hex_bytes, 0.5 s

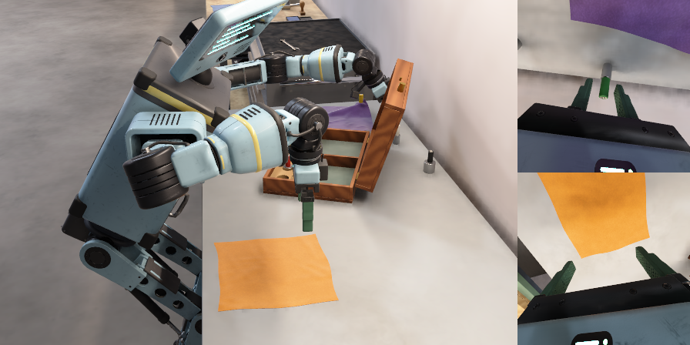R 75 631 1021, 0 100 0, -1 0 100, 110. L 443 742 1835, 54 84 -4, 7 0 100, 40. Base. Camera 794, -2 47 88, 100 4 0

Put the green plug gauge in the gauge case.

800800800800800800000800800800800800800FF7800800800
